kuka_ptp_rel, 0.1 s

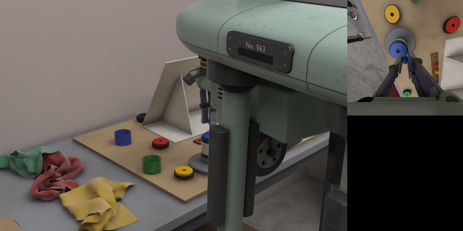R joints 86 105 -72 123 -68 97 -48, 577 -140 155, 1 -1 -100, 100 -4 1, 13. Torso joints 585. Base. Camera -424 534 613, 82 -45 -35, -49 -87 -2

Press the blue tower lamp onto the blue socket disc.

PTP_REL {A1 0.50, A2 -0.20, A3 0.08, A4 1.08, A5 0.00, A6 -0.23, A7 0.51}
GRIP(6.4)
